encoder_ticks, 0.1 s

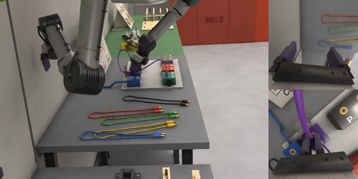R joints 29 56 -83 86 10 -29 73, 429 -382 79, 51 4 -86, 8 -100 0, 14. L joints -11 23 -10 134 31 -104 -31, 308 222 274, 13 -20 -97, -86 -51 -1, 94. Torso joints 630. Base. Camera -772 1081 665, 60 -72 -35, -78 -62 -6
2382,2680,1108,3027,2159,1721,2881,14,1925,2315,1937,3574,2397,861,1691,94,630,0,0,2048

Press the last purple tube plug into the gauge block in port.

2501,2674,984,3020,2409,1682,2736,0,1923,2316,1938,3574,2397,861,1690,94,630,0,0,2048
